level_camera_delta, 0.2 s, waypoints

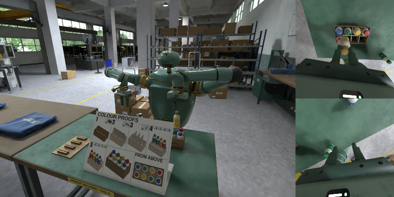R -181 411 1111, 0 100 1, -79 0 62, 45. L 168 363 845, 1 100 0, -86 1 51, 22. Base. Camera 1432, 0 31 95, 100 1 0

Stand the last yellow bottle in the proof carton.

R500500500 L491521516501500501495 B500500500
